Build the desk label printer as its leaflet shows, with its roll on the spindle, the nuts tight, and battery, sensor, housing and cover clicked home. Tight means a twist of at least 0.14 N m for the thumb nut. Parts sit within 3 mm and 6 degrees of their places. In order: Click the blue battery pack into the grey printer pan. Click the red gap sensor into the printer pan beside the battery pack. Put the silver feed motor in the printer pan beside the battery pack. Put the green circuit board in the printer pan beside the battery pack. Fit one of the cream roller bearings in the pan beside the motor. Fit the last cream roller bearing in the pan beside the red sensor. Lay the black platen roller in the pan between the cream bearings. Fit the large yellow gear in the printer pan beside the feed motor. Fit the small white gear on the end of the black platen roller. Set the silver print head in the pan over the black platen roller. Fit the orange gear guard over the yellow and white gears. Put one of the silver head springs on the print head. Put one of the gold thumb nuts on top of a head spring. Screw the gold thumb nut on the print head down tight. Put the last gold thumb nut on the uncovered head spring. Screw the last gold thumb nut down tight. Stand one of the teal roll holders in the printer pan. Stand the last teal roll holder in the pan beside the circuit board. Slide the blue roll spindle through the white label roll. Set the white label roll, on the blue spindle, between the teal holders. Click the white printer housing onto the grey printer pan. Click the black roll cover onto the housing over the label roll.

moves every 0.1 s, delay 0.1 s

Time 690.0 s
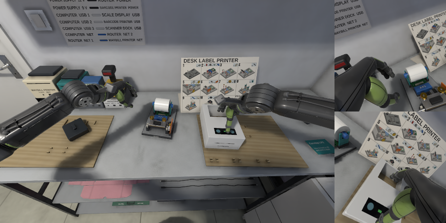C544 R562606350498600501506499600096t515488623i524606624m506606625r490540566l478539560e622550277 L461595367543588522488530405038t515481624i524430625m506426625r490460566l479460560e384575279 E500543

R501504498 L457507468498497506500t500497500
L458509469499497506500t500498500m500501500
L464510472499497506500t500489498i499506499m500505499r500500498l500500499
L470510476499497506500t500498500i501500500m500501500r500500499l501500500
L479508483499498504500t500491498i500504499m500504499r500500499l500500499
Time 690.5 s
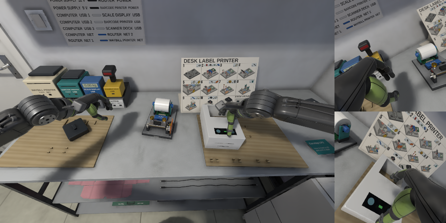C544 R563609349499600501505499600096t515488623i524606624m506606625r490540566l478539560e623551277 L438599351531592523490527404030t515476624i523432625m506430625r490460566l478461560e372566257 E500543

L487506490499499503500t500503501i500497501m500499501r500500501l500500501
L494503495
Lm500498501
hold
hold
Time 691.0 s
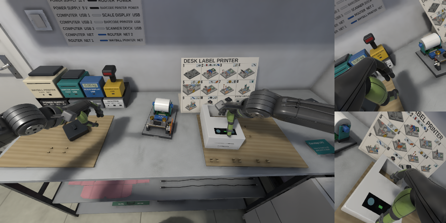C544 R563609349499600501505499600096t515488623i524606624m506606625r490540566l478539560e623551277 L431602346527594522491525404029t515475624i523431626m506431625r490460566l478461560e369562251 E500543

Rt500499500i500501500
Rt500494497i499508496m500505497r500499505l501500501
Rt500485492i498515491m499513493r498509529l501500515
Rt501480487i498519487m498516490r495545547l497520540
Rt500483487i498519485m498515489r496579536l492562539
Rm499511491r499580509l489583509
Rm500508493r502545493l494562488
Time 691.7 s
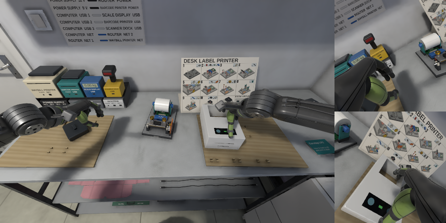C544 R563609349499600501505499600096t515468611i522624613m504622615r485579615l476558601e623551277 L431602346527594522491525404029t515475624i523431626m506431625r490460566l478461560e369562251 E500543

Rt498498498m500505496r502517492l499527483
Rt500499499r501507496l500509490
R501502499t501504504i500494505m500495504r500499503l502498502
R501506499r500497503
R501512499t500504504i500494505m500495504r500495504
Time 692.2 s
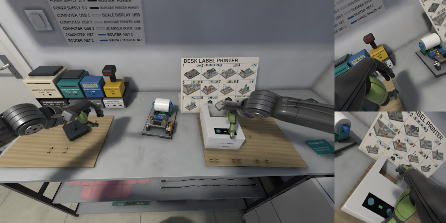C544 R563609349499600501505499600096t514464607i521630607m504630609r488629606l470622587e623551277 L431602346527594522491525404029t515475624i523431626m506431625r490460566l478461560e369562251 E500543

R500516499t500504504i500495504m500495504r500496503
R500516499t500504503
R501510499500500500500t500504502
R501505498t500501500i500498501
R500501499t500508504i500494503m500497501
